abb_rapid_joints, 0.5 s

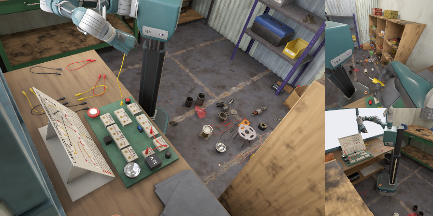R joints 106 46 -91 101 148 -85 -28, 371 -54 1184, -52 -6 -85, -11 99 0, 1, tips 18 35 106, 19 55 108, 7 46 63, -10 43 56, -22 42 51. Torso joints 723. Base. Camera 1211 182 1791, -67 -3 -74, -19 97 14
MoveAbsJ [106.2,45.6,-90.7,101.1,148.2,-85.0,-27.9], vmax, fine, tool0;
g_MoveTo 0.6;
Set_thumb [18.3,34.8,106.3];
Set_index [18.6,55.2,108.1];
Set_middle [6.6,45.6,62.7];
Set_ring [-10.1,43.2,55.7];
Set_little [-22.4,41.9,51.0];
Set_torso [722.9];
Set_base [0.0,0.0,0.0];

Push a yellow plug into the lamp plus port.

MoveAbsJ [105.9,45.4,-90.7,100.8,148.4,-85.2,-28.1], vmax, fine, tool0;
g_MoveTo 0.1;
Set_thumb [19.5,42.8,102.3];
Set_index [19.8,47.4,103.9];
Set_middle [6.6,45.6,62.9];
Set_ring [-10.2,42.8,56.1];
Set_little [-22.1,41.9,51.2];
